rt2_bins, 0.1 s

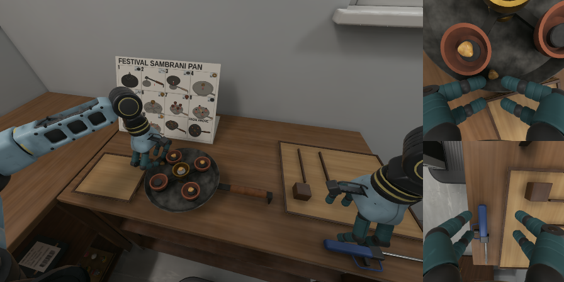R 334 -247 105, 0 0 -100, 100 4 0, 66, tips 19 -41 132, 19 41 131, -19 41 131, -19 -41 131. L 430 265 51, -4 -16 -99, -96 28 0, 19, tips 19 17 109, 19 -17 109, -19 -18 109, -19 18 109. Base. Head 12 45. Camera 132 17 493, 69 15 -71, 21 -98 0

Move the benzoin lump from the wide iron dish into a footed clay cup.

0 128 128 128 128 128 128 105 128 128 128 128 128 128 128 128 128 128 128 128 127 127 126 128 128 128 212 128 128 128 128 128 128 128 128 128 128 128 128 128 128 128 128 128
